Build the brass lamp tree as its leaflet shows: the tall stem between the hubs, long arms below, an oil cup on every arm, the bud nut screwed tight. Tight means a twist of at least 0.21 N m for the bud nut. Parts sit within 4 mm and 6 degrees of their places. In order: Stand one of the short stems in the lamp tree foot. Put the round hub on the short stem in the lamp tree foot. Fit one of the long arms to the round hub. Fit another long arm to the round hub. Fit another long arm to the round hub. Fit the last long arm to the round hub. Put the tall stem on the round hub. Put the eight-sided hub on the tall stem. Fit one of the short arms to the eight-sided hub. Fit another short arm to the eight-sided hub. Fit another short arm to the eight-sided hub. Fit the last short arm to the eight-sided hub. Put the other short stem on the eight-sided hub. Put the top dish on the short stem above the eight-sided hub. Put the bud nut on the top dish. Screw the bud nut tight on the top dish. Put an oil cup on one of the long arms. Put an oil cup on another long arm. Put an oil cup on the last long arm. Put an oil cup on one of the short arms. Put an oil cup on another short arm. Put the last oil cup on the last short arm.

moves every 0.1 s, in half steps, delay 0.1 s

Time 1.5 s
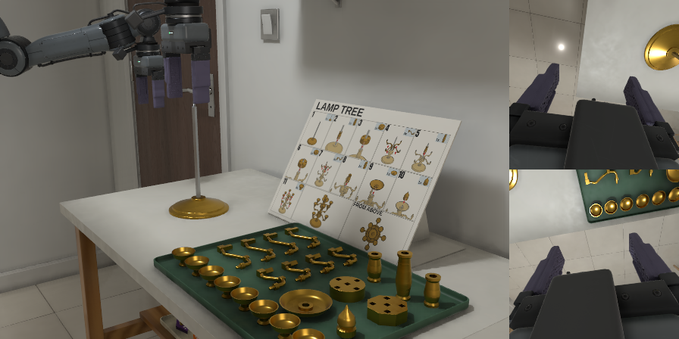C514 R471534510500600499555499416094e422438464 L430553644499600502556502417094e343517638

hold
L499500502
L501502511503500499500
L503506524508502496500
L503508539513504492500
L502510553518504489500
L505514566521506488500
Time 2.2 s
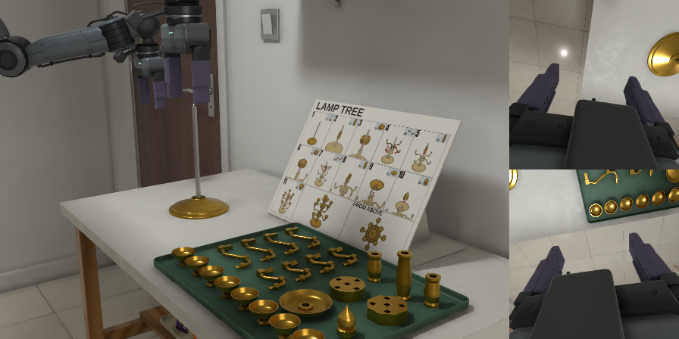C514 R471534510500600499555499416094e422438464 L431554649502600508555505416094e341518640

L505512577524508484500
L505508583529510482500
L504506587531514480500
L502504589531520480500e446506559
L500500586530524478500
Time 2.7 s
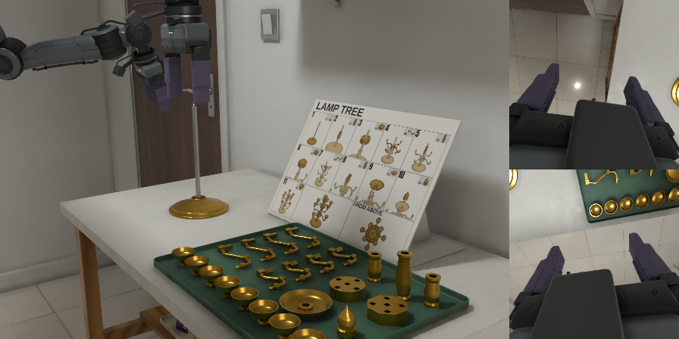C514 R471534510500600499555499416094e421438464 L432557673522592533547520414094e329520656

L500496580531526476500e435494568
L500492567528532477500e433486573
L496492553524538478500e431480573
L492492539521540479500e428476570
L487492523517544480500e427468567
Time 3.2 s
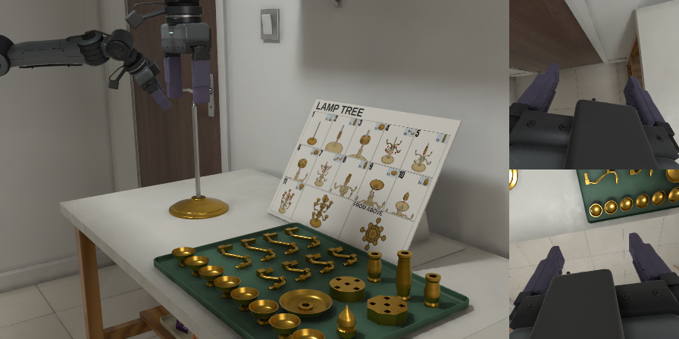C514 R471534510500600499555499416094e421438464 L432555691552573544526535410094e311516676

L479494508512548481500e425460567
L466498494507550485500e426452563
L453502481501550490500e428446557
L442506471496550492500e431440554
L430510463490550497500e433438548
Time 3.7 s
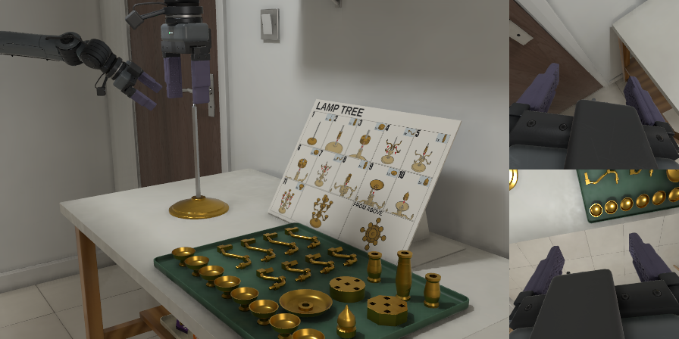C514 R471534510500600499555499416094e421438464 L423554690577561519490541409094e291502693

L416510461487546500500e437436541
L406508458484542503500
L402508459481538509500e447434528
L399504462480534511500
L401498467480530511500e457438518
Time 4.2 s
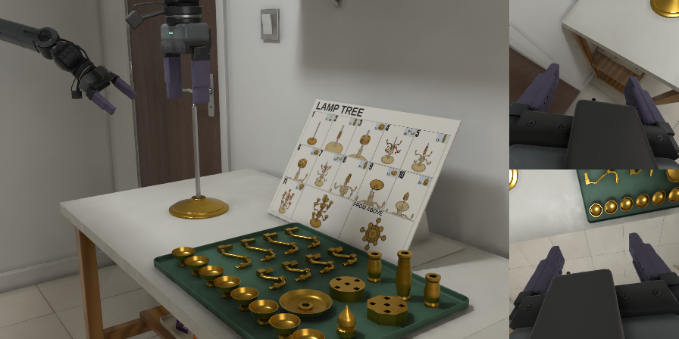C514 R471534510500600499555499416094e421438464 L400557680575563482456529415094e277488701

L405498468479524512500
L414492473482520511500
L426492477482518511500
L439492481484514510500
L452492485489508507500e486468506
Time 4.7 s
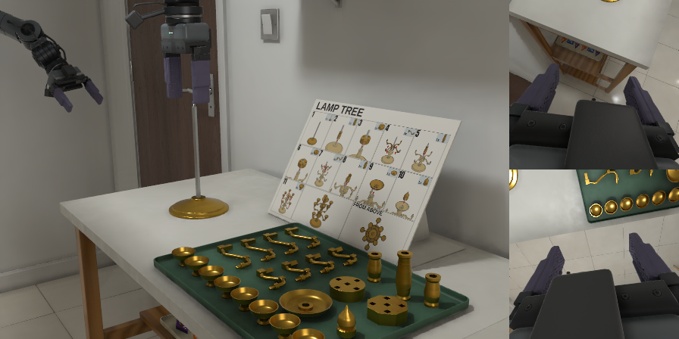C514 R471534510500600499555499416094e422438464 L375555672561565455436509424094e267474704

L466494489492506506500
L482494497495504503500
L494498498
hold
hold
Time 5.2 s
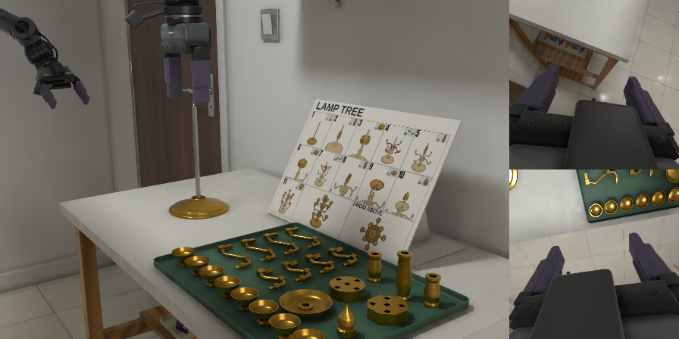C514 R471534510500600499555499416094e421438464 L367554670556564448432501427094e264469704

hold
R498500499
R496504499e497500497
R489510496501502498500e489512488
R483516495501502496500e485502487
R473524492503502497500e486468491
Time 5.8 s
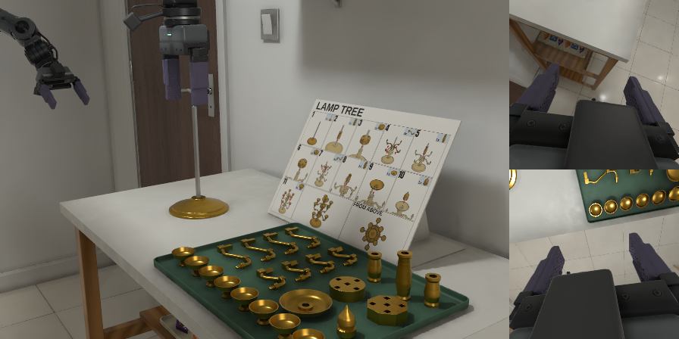C514 R470535509501600499554499416094e420439462 L367553670556564448432501427094e264468704

R467530485503504497500
R459534483504506495500
R451540483504506495500
R449542482504506493500
R447542481504508493500
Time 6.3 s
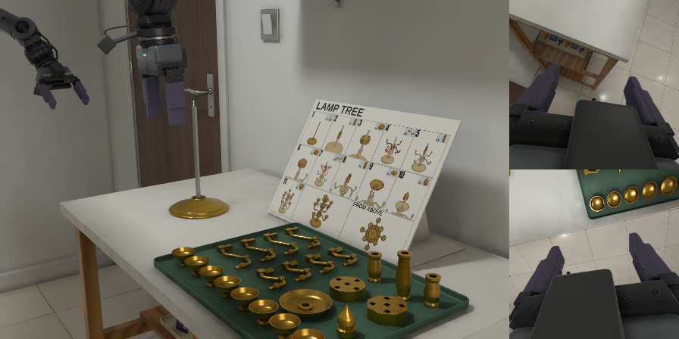C514 R460544506505600502551499414094e416428461 L367554670556564448432501427094e264468704

R448542480504508493500
R450542480504506493500
R449540482504506493500
R447540481504506493500
R447542481502506494500
